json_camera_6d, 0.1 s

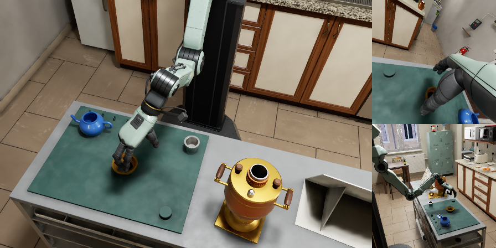R -150 99 1109, -4 64 77, -75 49 -44, 112, tips 19 -9 149, 31 122 150, 8 121 150, -13 49 79. Base. Camera 1093, 4 -64 -77
{"arm": {"position": [-0.150, 0.099, 1.109], "rotation": [0.660, 0.593, -0.462, -0.751, 0.490, -0.443], "gripper": 0.112, "thumb": [0.019, -0.009, 0.149], "index": [0.031, 0.122, 0.150], "middle": [0.008, 0.121, 0.150], "ring": [-0.013, 0.049, 0.079]}, "base": [0.000, 0.000, 0.000]}

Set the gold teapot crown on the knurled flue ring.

{"arm": {"position": [-0.178, 0.097, 1.135], "rotation": [0.669, 0.588, -0.456, -0.743, 0.496, -0.450], "gripper": 0.112, "thumb": [0.019, -0.009, 0.149], "index": [0.031, 0.121, 0.150], "middle": [0.008, 0.122, 0.150], "ring": [-0.013, 0.049, 0.079]}, "base": [0.000, 0.000, 0.000]}
